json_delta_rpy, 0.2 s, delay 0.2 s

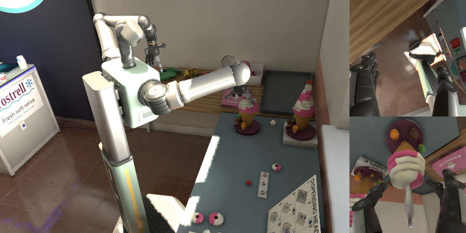R 671 -149 1008, 53 1 -85, 1 100 2, 86, tips 0 -56 144, 23 80 145, 0 48 147, -23 82 144. L 347 322 1158, 0 0 -100, 0 -100 0, 126, tips 0 76 145, 23 -74 147, 0 -74 147, -23 -74 147. Base. Camera -408 -1217 1902, 40 73 -55, 84 -54 -10

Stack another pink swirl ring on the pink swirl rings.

{"right": {"position": {"x": -15.3, "y": -28.7, "z": -4.3}, "rotation": {"roll": -1.5, "pitch": 2.0, "yaw": 11.9}, "grip": 0.76, "index": {"index_x": 0.0, "index_y": 6.0, "index_z": -5.2}, "ring": {"ring_x": 0.0, "ring_y": 4.2, "ring_z": -3.3}}, "left": {"position": {"x": -0.2, "y": -0.6, "z": 0.2}}}
